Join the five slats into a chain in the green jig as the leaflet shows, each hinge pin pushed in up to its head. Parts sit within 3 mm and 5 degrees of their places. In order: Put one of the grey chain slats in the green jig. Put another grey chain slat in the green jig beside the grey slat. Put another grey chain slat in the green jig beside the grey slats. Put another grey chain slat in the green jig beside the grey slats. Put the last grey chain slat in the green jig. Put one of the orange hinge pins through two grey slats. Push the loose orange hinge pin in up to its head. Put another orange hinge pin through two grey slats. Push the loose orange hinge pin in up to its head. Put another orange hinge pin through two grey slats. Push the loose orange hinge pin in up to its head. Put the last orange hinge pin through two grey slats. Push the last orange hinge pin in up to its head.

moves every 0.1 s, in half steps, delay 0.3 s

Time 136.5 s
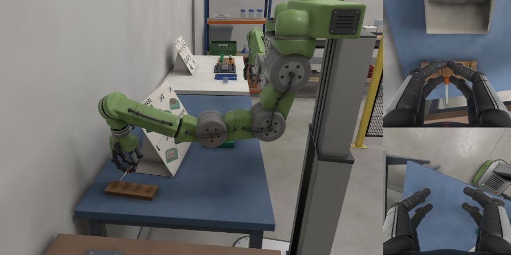C526 R584630684500600500531500405064t518460647i518540647m482540647r482460647e587590610 L445646472505598518596500473000t518506646i518493646m482487647r482511647e517604461

L619500538470530511500
Re500498500 L614502555478532510500e610524498
L605506570487532506500
L593510584495532502500
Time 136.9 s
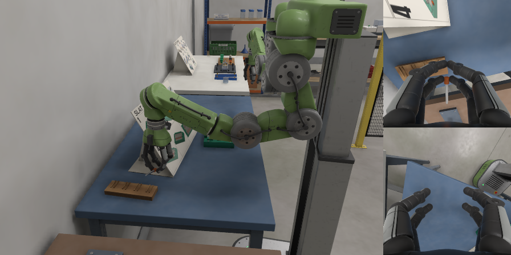C526 R584630684499600500531500405064t518460647i518540647m482540647r482460647e587590610 L471644471497600493590500456000t518506646i518493646m482487647r482511647e545608465

L582510597503532497500
L574510605508532492500
L567510608510530489500
L563510610514528487500e489498514
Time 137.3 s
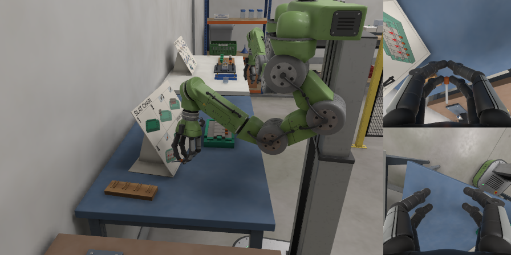C526 R584630684499600500531500405064t518460647i518540647m482540647r482460647e586590610 L493645486486598484577501436000t518506646i518493646m482487647r482511647e565613462

L560508612513528485500e483498525
L560506612513528484500
L560504613513528484500
L562500613513528484500e475496552
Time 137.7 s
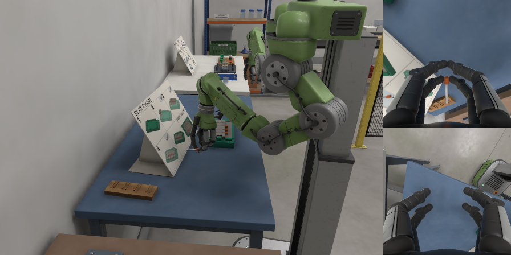C526 R584630684500600500531500405064t518460647i518540647m482540647r482460647e586590610 L508647510490599493561501420000t518506646i518493646m482487647r482511647e565613463

L564498612510528483500e477486558
L568496610508528483500e479486566
Re501502502 L569496608507528486500e485482570
L571496607506528489500e490480576
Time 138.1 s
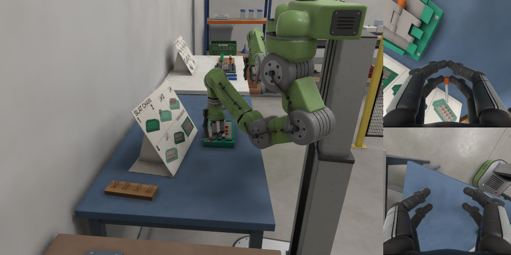C526 R584630684500600500531500405064t518460647i518540647m482540647r482460647e586590610 L521648535500600501543501410000t518506646i518493646m482487647r482511647e560612473

L575496607504528489500e496484585
L577498606503530492500e499484588
L577500606504530494500
L576502604504530494500
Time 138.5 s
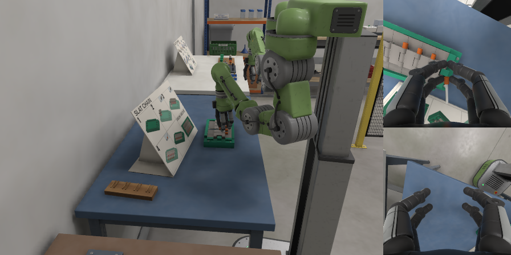C526 R584630684500600500531500405064t518460647i518540647m482540647r482460647e586590610 L536647559511599503524500403000t518506646i518493646m482487647r482511647e556608488

L570518591503528497500
L558536573504522498500
L536544543504514500500
L516540517
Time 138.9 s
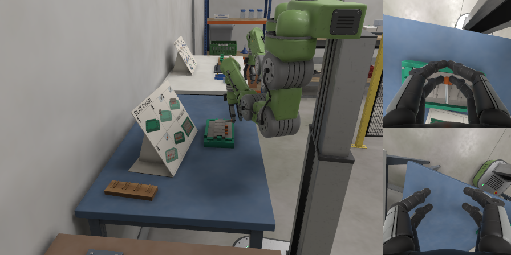C526 R584630684500600500531500405064t518460647i518540647m482540647r482460647e586590610 L552648582517599499502499400000t518506646i518493646m482487647r482511647e557603509

L505526502
L501510497
hold
hold
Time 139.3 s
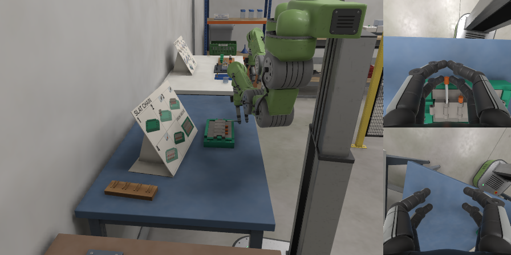C526 R584630684500600500531500405064t518460647i518540647m482540647r482460647e586590610 L560656593517599497490499400000t518506646i518493646m482487647r482511647e559604518

L501502497500502496500
L498502495499506492500
L498500495499506492500
L498498496500502496500
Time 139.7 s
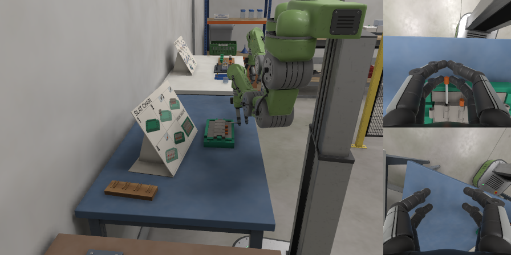C526 R584630684500600500531500405064t518460647i518540647m482540647r482460647e586590610 L560658593517599498490500400000t518506646i518493646m482487647r482511647e559605518

L497498497501500497500
L494498496
L492498497
L491498500
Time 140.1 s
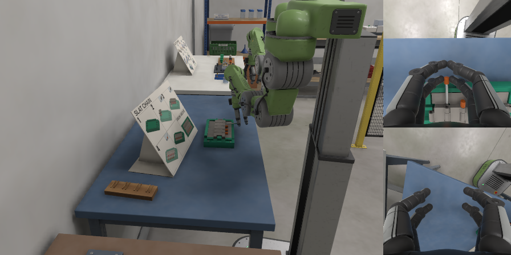C526 R584630684500600500531500405064t518460647i518540647m482540647r482460647e586590610 L559658592521598497487500401000t518506646i518493646m482487647r482511647e558605518

L489498500
L488500498
L490500498
L490498498
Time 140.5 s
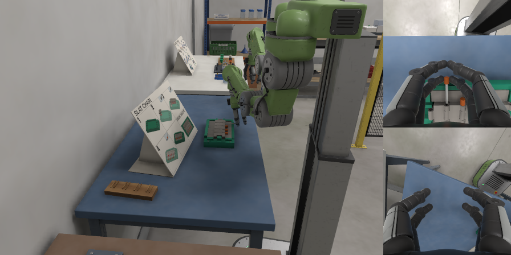C526 R584630684500600500531500405064t518460647i518540647m482540647r482460647e586590610 L557658593522597497487500401000t518506646i518493646m482487647r482511647e557605518

L492498497
L495498498
hold
hold
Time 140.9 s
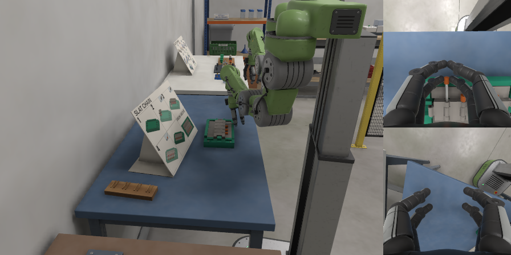C526 R584630684500600500531500405064t518460647i518540647m482540647r482460647e586590610 L555658593522597497487500401000t518506646i518493646m482487647r482511647e556604519

hold
Lt500499499i500502499m500505498r500494497
Lt500504500i500498500m500502499r500498498
Lt500508501i500493501m500498500r500503499
Lt500509501i500491501m500497500r500505500
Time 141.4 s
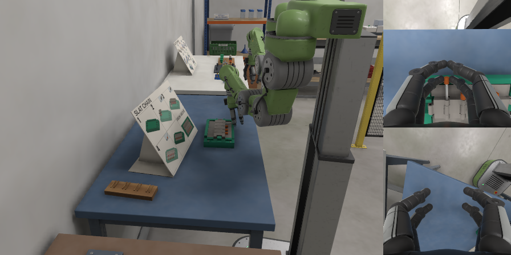C526 R584630684500600500531500405064t518460647i518540647m482540647r482460647e586590610 L554658593522597497487500401000t518506646i518493646m482487647r482511647e555604519

Lm500497500r500505500
Lr500503500
hold
hold
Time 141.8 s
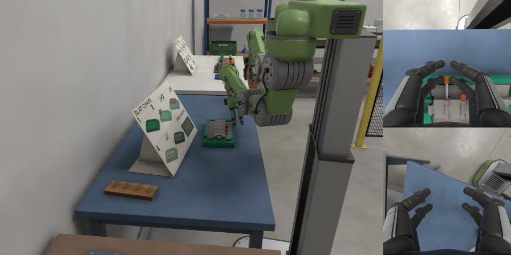C526 R584630684500600500531500405064t518460647i518540647m482540647r482460647e586590610 L554658593522597497487500401010t518513646i518488646m482486647r482514646e555604519

L509500496501498502500
L524502496500494504500
L527502497500494504500
hold
hold
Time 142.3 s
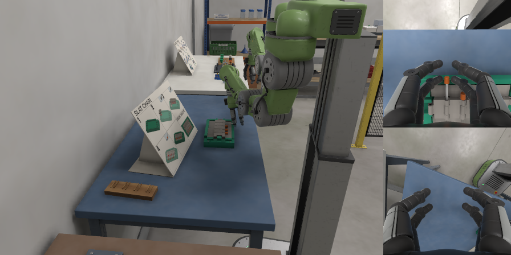C526 R584630684500600500531500405064t518460647i518540647m482540647r482460647e586590610 L554658593522597498487500401016t518516647i518484647m482484647r482517646e556604518

hold
hold
hold
Lt500495500i500505500m500505500r500495500
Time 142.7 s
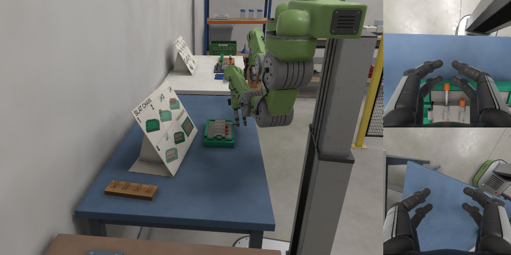C526 R584630684499600500531500405064t518460647i518540647m482540647r482460647e586590610 L558659593520598498490500400016t518516647i518484647m482484647r482517646e558605518

L501498497
L498498496t500495500i500505500m500505500
L495498498t500495500i500505500m500505500r500495500
L493498499t500495500i500505500m500505500r500495500
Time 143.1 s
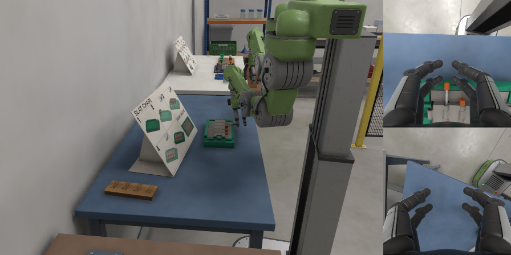C526 R584630684500600500531500405064t518460647i518540647m482540647r482460647e586590610 L558659593520598498490500400015t518515647i518484647m482484647r482516646e558605518

L493498499t500495500i500505500m500505500r500495500
L492498497t500496500i500505500m500505500r500495500
L492496497t500498499i500503499m500503499r500497499
L493494499t500494497i500509496m500509496r500492496
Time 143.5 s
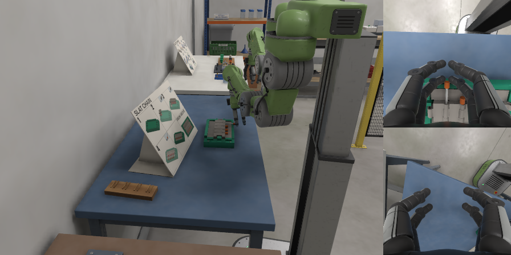C526 R584630684500600500531500405064t518460647i518540647m482540647r482460647e586590610 L557659593520598498490500400002t518508647i518491647m482491647r482510647e557605518

L493492499t500495498i500507497m500507497r500494497
L490492498m500506498
L487496499
L482498499
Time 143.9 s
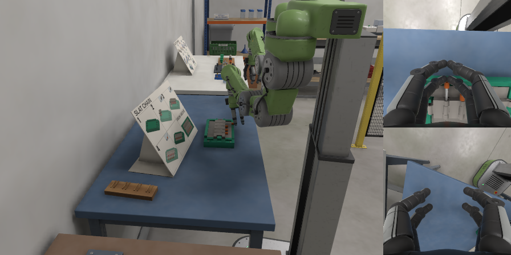C526 R584630684500600500531500405064t518460647i518540647m482540647r482460647e586590610 L555658593520598498490500400000t518506647i518493647m482494647r482507646e556605518

L480498500t500497498r500495498
L480498500
L480498500i500506497
L484498498m500505497
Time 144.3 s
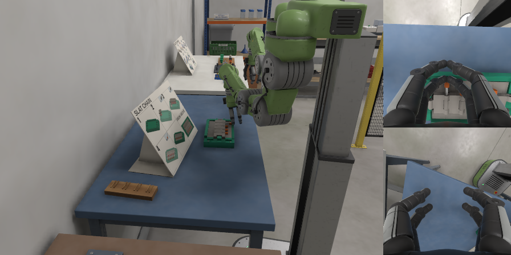C526 R584630684500600500531500405064t518460647i518540647m482540647r482460647e586590610 L552657593520598498490500400000t518505647i518493647m482494647r482506646e555604519

L490498498
L501500497i500505498r500496498
L507500497m500505498
hold
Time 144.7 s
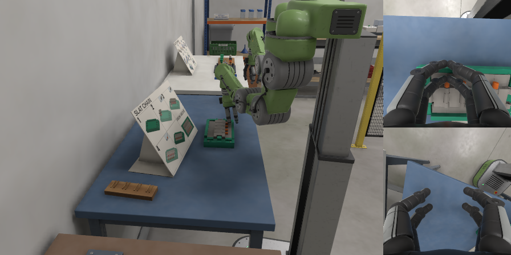C526 R584630684500600500531500405064t518460647i518540647m482540647r482460647e586590610 L547657594520598498490500400000t518506646i518494647m482494647r482506646e553603520

Li500505498
L503498497t500497498m500504498
hold
Li500504498
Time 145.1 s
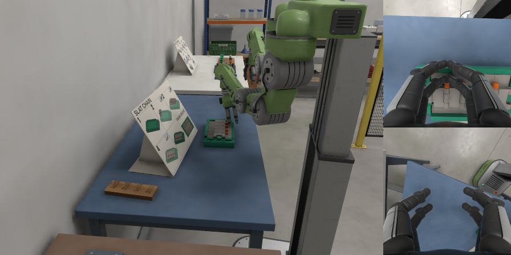C526 R584630684500600500531500405064t518460647i518540647m482540647r482460647e586590610 L547657594520598498490500400000t518506646i518493647m482494646r482507646e553603520

Lt500497499
L501490497t500500499i500501499m500501499r500499499
L500474496t500512501i500489501m500489501r500511501
L492464473500496504500t500524501i500476501m500477501r500523501
L480466434501492506500t500526501i500473501m500474501r500526501
L471474404501490508500i500481500m500481500
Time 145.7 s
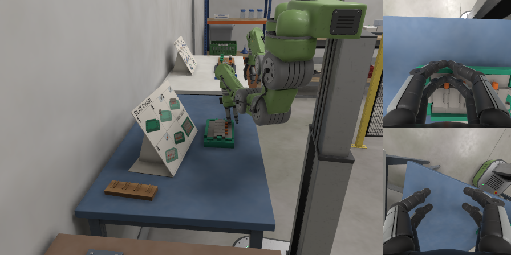C526 R584630684500600500531500405064t518460647i518540647m482540647r482460647e586590610 L548657594520598498490500400000t518506646i518493646m482494646r482507646e553603520

L466482388500488509500t500507499i500491499
L467488384498488510500
L465492384496488511500r500501500
L463492385496488511500t500499500
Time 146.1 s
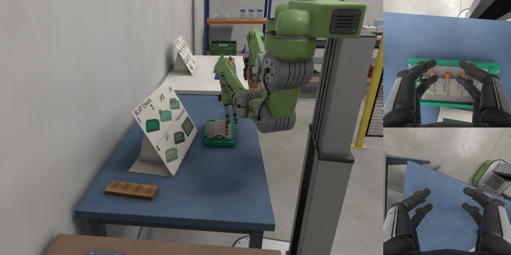C526 R584630684499600499531500405064t518460647i518540647m482540647r482460647e586590610 L544650585517599500494501400044t518531647i518471648m482472647r482528647e554605509

L463492385496488511500i500501500m500501500r500499500
L466492386496486511500
L466490388495486509500
L473492407494490507500e521498443
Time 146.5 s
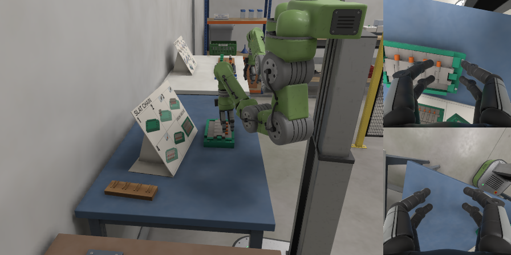C526 R584630684499600500531500405064t518460647i518540647m482540647r482460647e586590610 L535647557508600502505502400052t518534646i518466647m482466647r482534647e557608487

L481496436494494507500e513502466
L489498465
L496500486
L499502494498498501500
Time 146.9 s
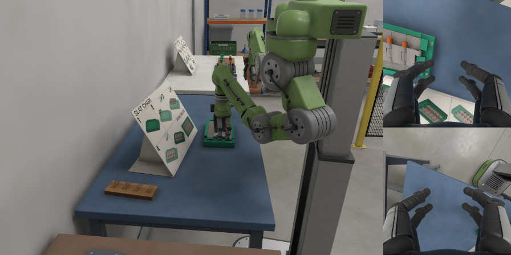C526 R584630684499600500531500405064t518460647i518540647m482540647r482460647e586590610 L529645537502600502513502401051t518533646i518467647m482467647r482533647e562609470

hold
hold
L501498497
hold
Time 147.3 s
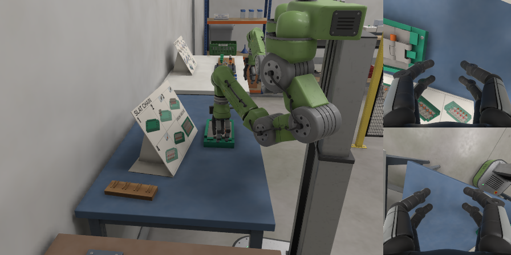C526 R584630684499600500531500405064t518460647i518540647m482540647r482460647e586590610 L526645531500600500515500401051t518533646i518467647m482467647r482533647e563609468

hold
hold
hold
hold
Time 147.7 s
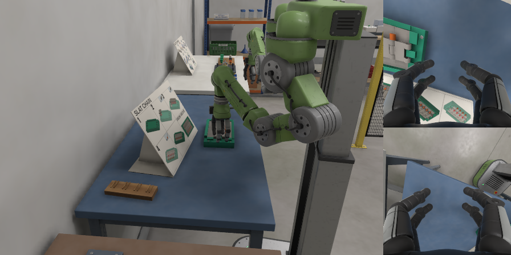C526 R584630684500600500531500405064t518460647i518540647m482540647r482460647e586590610 L526645530500600500516500401051t518533646i518467647m482467647r482533647e563609468

hold
hold
hold
hold
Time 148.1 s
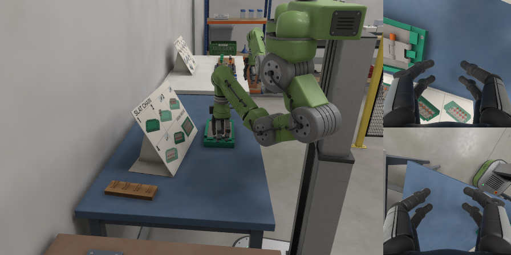C526 R584630684500600500531500405064t518460647i518540647m482540647r482460647e586590610 L526645530500600500516500401051t518533646i518467647m482467647r482533647e563609468

hold
hold
hold
hold
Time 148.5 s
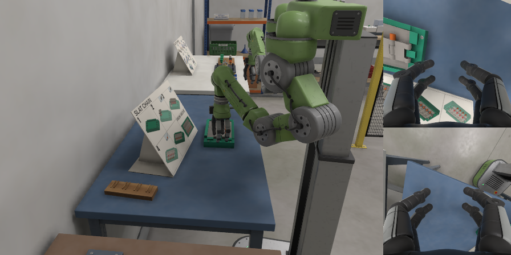C526 R584630684500600500531500405064t518460647i518540647m482540647r482460647e586590610 L526645530500600500516500401051t518533646i518467647m482467647r482533647e563609468

done
